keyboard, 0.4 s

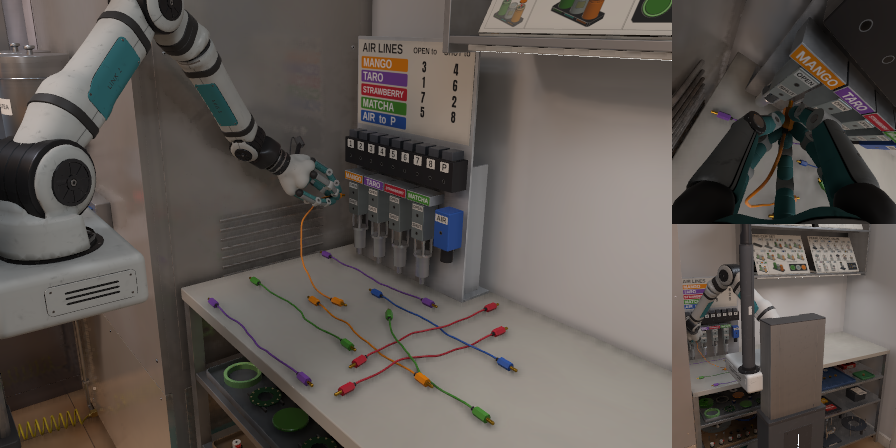R -15 407 1425, 73 60 33, 30 15 -94, 10, tips 0 -12 149, 20 -4 151, 9 12 149, -5 10 148, -9 -1 147. Base. Camera 594, 0 32 95, 100 0 0

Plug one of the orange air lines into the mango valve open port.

> d6 w5 x10 thumb 0 12 -8 index 0 1 0 middle 1 1 0 ring 0 2 0 little 0 1 -1
